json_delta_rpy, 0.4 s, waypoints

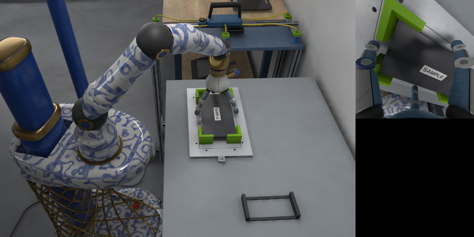R 413 309 26, 1 -3 -100, 29 -96 3, 142, tips 0 -85 146, 75 44 145, -75 44 145. Base. Camera 541 -614 884, -21 67 -71, 96 28 -2

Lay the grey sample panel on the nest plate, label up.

{"arm": {"position": {"x": 0.2, "y": 0.2, "z": 11.5}, "thumb": {"thumb_x": 0.0, "thumb_y": -3.0, "thumb_z": -2.0}, "index": {"index_x": 0.9, "index_y": 0.4, "index_z": -0.8}, "middle": {"middle_x": -0.9, "middle_y": 0.4, "middle_z": -0.8}}, "base": {"forward": 0.1, "left": -0.1, "turn_left": 0.0}}
